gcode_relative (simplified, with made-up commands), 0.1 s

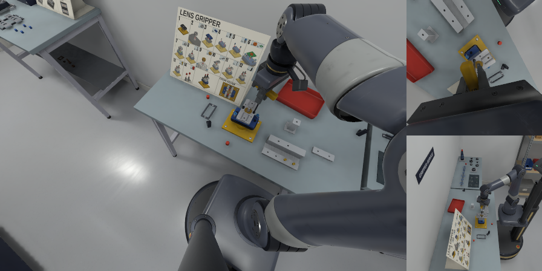R 385 183 207, 0 0 -100, -93 37 0, 17. Base. Head 30 64. Camera -6 185 611, 38 22 -90, 50 -87 0

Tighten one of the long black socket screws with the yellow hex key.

G91 G1 X-0.2 Y0.3 Z1.9 A-0.1 B-0.1 C3.9 S0.0
